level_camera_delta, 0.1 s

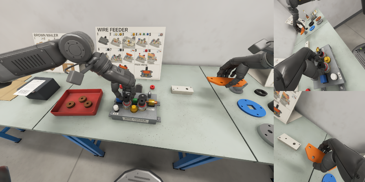R 382 275 326, -9 100 1, 9 0 100, 47, tips 15 16 124, 21 78 125, 4 77 125, -13 77 122, -27 74 109. L -50 287 245, 0 100 0, -100 0 -4, 11, tips 15 -28 124, 16 -63 126, 7 -45 62, -10 -43 56, -22 -42 51. Base. Head 8 35. Camera 394, -2 71 70, 100 3 0

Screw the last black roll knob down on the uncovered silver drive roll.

R500500500500500500485t501521496i501489499m500493499r500497500l500500500 L500500500500500500489t502485496i502516495m500500500r500501500l501501501 B500500500
